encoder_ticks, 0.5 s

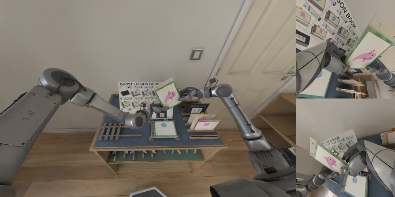R joints 9 47 11 118 91 -71 59, 560 -306 1054, -10 93 -36, 96 -1 -29, 24, tips 15 31 134, 25 71 135, 6 71 135, -11 71 132. L joints 92 22 -124 100 -38 -46 -110, 541 -221 1003, -5 -100 -8, -92 1 38, 0, tips 17 -42 134, 26 -57 136, 7 -58 135, -11 -47 60. Torso joints 762. Base. Head -12 41. Camera 138 -20 1468, 73 -15 -67, -20 -98 0
2152,2588,2173,3390,3084,1241,2723,24,15,31,134,25,71,135,6,71,135,-11,71,132,3095,2293,643,3181,1620,1519,801,0,17,-42,134,26,-57,136,7,-58,135,-11,-47,60,762,0,0,2048,1914,2520

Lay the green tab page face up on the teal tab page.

2158,2612,2201,3356,3123,1220,2699,24,15,30,134,25,71,136,6,71,135,-11,71,132,3070,2299,647,3194,1625,1503,814,0,18,-60,127,23,-47,132,6,-51,132,-11,-47,60,762,0,0,2048,1914,2520
